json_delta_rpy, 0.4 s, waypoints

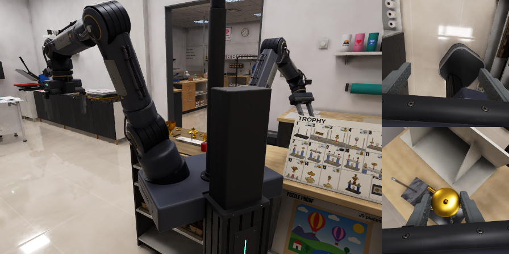R 119 -623 1104, -57 11 -81, 18 98 1, 47. L 277 440 1184, 0 0 -100, 50 -86 0, 110. Base. Camera -664 378 1361, 88 -40 -27, -42 -91 0

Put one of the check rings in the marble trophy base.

{"right": {"position": {"x": -78.0, "y": -91.8, "z": -1.0}, "rotation": {"roll": -0.2, "pitch": 0.5, "yaw": -20.2}, "grip": 0.34}, "left": {"position": {"x": 0.0, "y": -0.9, "z": 0.3}}, "base": {"forward": 0.0, "left": -0.1, "turn_left": 0.0}}
